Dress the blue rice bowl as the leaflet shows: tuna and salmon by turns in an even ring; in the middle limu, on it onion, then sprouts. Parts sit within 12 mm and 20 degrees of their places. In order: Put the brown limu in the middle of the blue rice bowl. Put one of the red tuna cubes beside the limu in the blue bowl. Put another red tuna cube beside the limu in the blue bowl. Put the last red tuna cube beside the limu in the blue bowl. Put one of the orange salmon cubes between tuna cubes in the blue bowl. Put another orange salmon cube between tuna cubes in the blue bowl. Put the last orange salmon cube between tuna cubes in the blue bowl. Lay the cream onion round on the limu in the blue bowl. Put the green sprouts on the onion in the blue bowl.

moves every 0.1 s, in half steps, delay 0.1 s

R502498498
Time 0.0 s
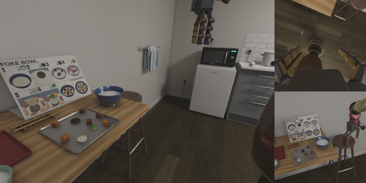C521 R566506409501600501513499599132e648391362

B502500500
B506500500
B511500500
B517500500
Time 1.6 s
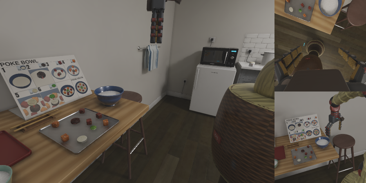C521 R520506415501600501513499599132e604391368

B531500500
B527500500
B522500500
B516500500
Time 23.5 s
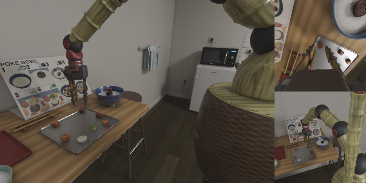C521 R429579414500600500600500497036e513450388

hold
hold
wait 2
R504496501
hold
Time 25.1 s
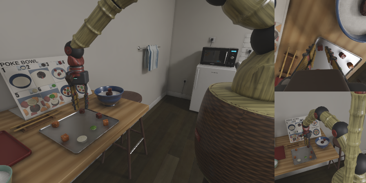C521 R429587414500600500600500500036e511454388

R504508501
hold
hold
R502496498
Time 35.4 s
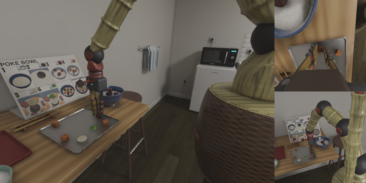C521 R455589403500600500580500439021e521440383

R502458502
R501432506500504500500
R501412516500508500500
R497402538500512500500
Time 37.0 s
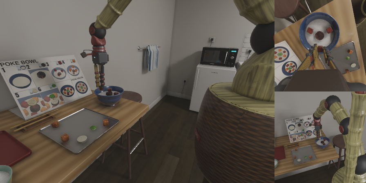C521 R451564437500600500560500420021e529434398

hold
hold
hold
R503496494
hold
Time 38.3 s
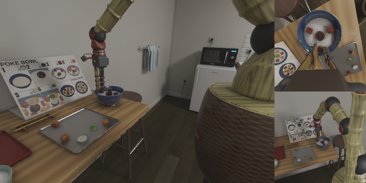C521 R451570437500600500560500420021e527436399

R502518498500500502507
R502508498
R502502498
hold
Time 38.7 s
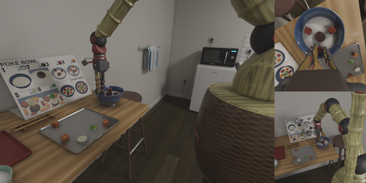C521 R451574437500600500560500420021e526439400

hold
hold
hold
hold
R502480498
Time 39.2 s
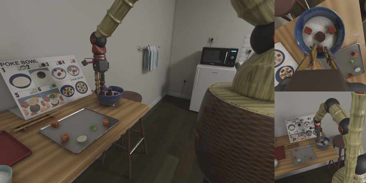C521 R451574437500600500560500420028e525439400

R503466496
R504458489500502500500
R510462475500506500509
R516468452500510500500
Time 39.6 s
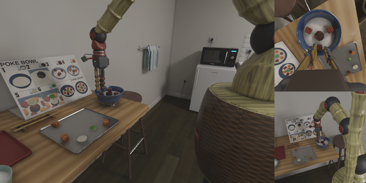C521 R451568436500600500560500420028e527436399

R524478429500510498500
R530488410500512498500
R532496400500512500500
R534504398498512500500
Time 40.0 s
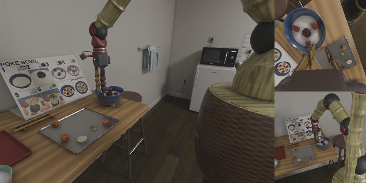C521 R456565421500600500552501415037e531428391

R534508398498512500500
R533516402498512500500
R533526406498512498500
R528538420498512498500
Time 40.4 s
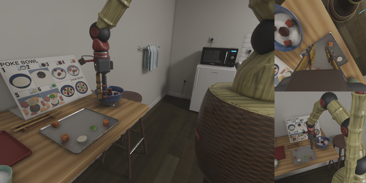C521 R463568399499600500545501411037e534423380

R523544435500512500500
R513540460500510502500
R509532483498506500500
R505518497
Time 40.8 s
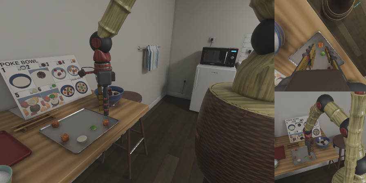C521 R466577387500600501538501407037e532425374

hold
hold
hold
hold
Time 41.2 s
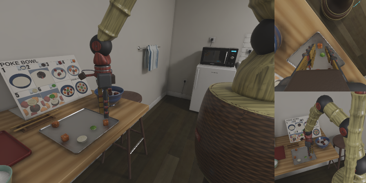C521 R467579387500600500537500407037e531427374

hold
hold
Re487498502
hold
hold
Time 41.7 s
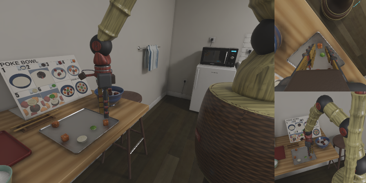C521 R467579387500600500537500407037e531427374

R500508502500502500500
R500520502
R500534502500504500500
R500538502
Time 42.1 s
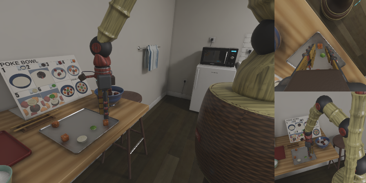C521 R466581387500600500536500407037e529428374

R502532500
R504522501
hold
hold
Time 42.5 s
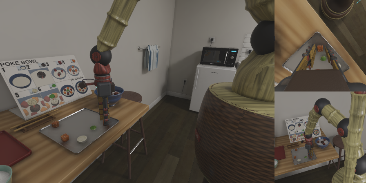C521 R466589387500600500535500406037e526433375

R502496500
hold
hold
hold
R502496502
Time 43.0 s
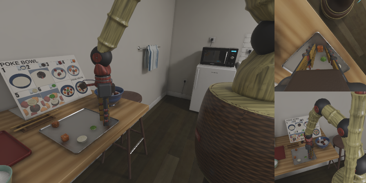C521 R466589387500600500535500406037e525433375

R501496504
hold
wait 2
R502498500500500502481
hold
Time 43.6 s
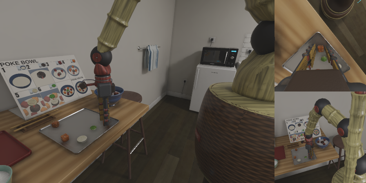C521 R466589388500600500535500406037e525433375

R504496501500500500500
hold
hold
hold
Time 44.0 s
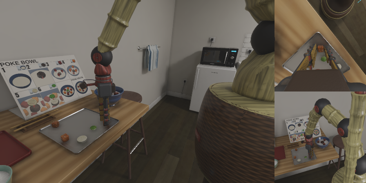C521 R466589387500600500535500406026e526433375

hold
hold
R502488500
R502474500
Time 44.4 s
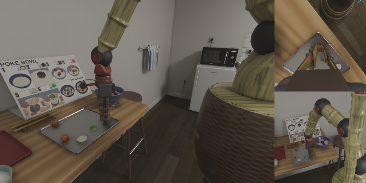C521 R466589387500600500535500406021e526433375

R501450504500502500500
R502426514500504500500
R500414533500506500500
R498414557500510500500
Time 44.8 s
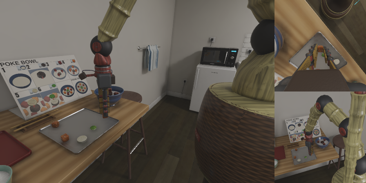C521 R466577389499600500533500406021e530427375

R495426578498512498500
R492442594498514498500
R490460602500514500500
R492472606502512500500
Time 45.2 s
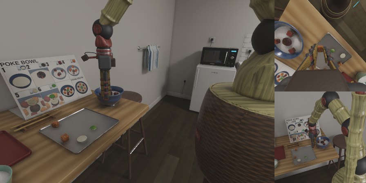C521 R464563406500600499524499403021e536421381

R492484604502512500500
R493496596502512500500
R495508576502512500500
R497514550502510500500
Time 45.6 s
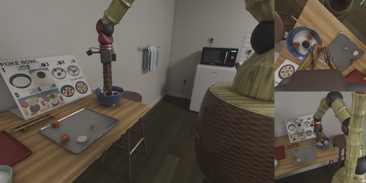C521 R463561428500600499516499401021e536424392

R500514524
hold
R502498498
hold
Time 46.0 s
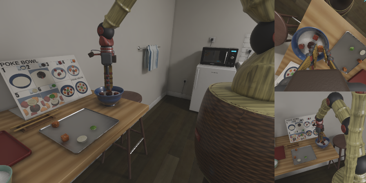C521 R462564433500600500512500401021e534427396

hold
hold
hold
hold
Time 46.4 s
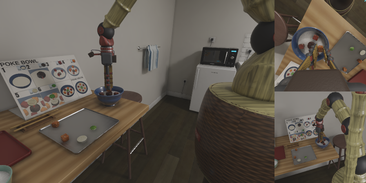C521 R462564433500600500512500401021e534427396

R503496496
R503494494
hold
hold
hold
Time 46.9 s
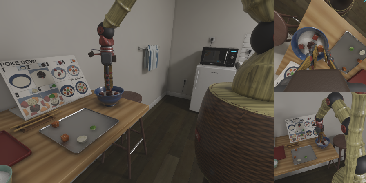C521 R462564433500600500512500401021e535427396

hold
R502508498
R503522496
R503534496
R500536498
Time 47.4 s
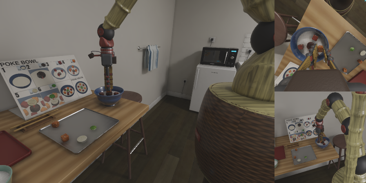C521 R462566432500600500512500401021e534428396

R502530498
R502520498500502502506
R502508498
hold
